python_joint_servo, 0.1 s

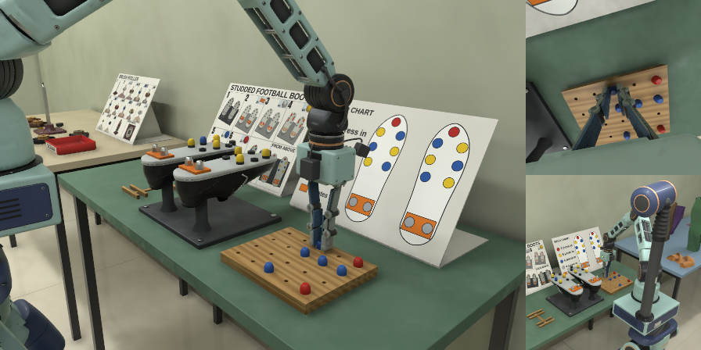R joints 38 53 21 89 -25 42 -9, 534 -217 32, -1 1 -100, 4 -100 -1, 16. Torso joints 380. Base. Camera -37 -772 404, 58 76 -30, 79 -61 0
arm.servo_j([0.657, 0.933, 0.362, 1.558, -0.432, 0.738, -0.149])
arm.gripper.move(0.016)
torso.move(0.380)
base.move(0.000, 0.000, 0.000)

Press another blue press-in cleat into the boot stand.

arm.servo_j([0.661, 0.909, 0.369, 1.567, -0.424, 0.753, -0.152])
arm.gripper.move(0.000)
